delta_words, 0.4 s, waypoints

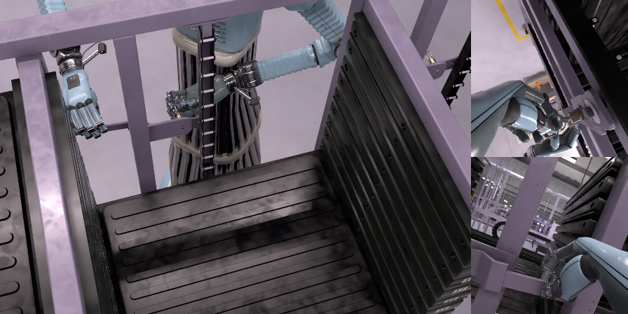R -305 1417 975, 37 87 -32, 14 -39 -91, 0, tips 17 79 124, 25 95 128, 6 96 128, -12 98 122, -28 106 106. L -108 1442 1071, -48 -74 -47, 74 -63 23, 0, tips 16 -89 123, 24 -90 127, 6 -91 127, -12 -90 123, -28 -93 106. Camera 2614, 3 85 53, 100 -3 0

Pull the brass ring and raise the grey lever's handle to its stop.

R left 1 up 3 away 1 tipnear 1t501512494i498488495m500493497r500497499l500500500 L left 2 down 5 near 11 tipaway 1 cw 1 tipright 1t502486493i497510496m500506498r500500500l500500500
